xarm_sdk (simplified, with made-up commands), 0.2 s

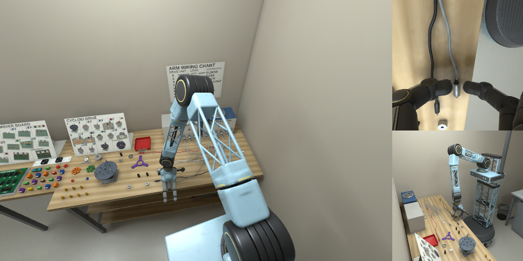R 577 183 26, -4 9 -100, -99 14 5, 17, tips 0 -21 157, 30 125 157, 0 19 160, -30 124 157. Base. Camera 16 178 1075, 67 -22 -71, -31 -95 0
arm.set_servo_cartesian([577.4, 183.0, 25.7, 176.9, 4.8, -98.5])
arm.set_gripper_position(95)
arm.move_thumb(0.0, -20.9, 157.4)
arm.move_index(30.3, 124.6, 157.1)
arm.move_middle(0.0, 19.5, 160.2)
arm.move_ring(-30.3, 124.5, 156.8)
base.move(0.0, 0.0, 0.0)

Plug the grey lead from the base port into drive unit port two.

arm.set_servo_cartesian([578.7, 183.6, 9.6, 176.9, 4.8, -95.5])
arm.set_gripper_position(97)
arm.move_thumb(0.0, -20.8, 157.5)
arm.move_index(30.3, 124.5, 157.2)
arm.move_middle(0.0, 19.8, 160.3)
arm.move_ring(-30.3, 124.2, 157.0)
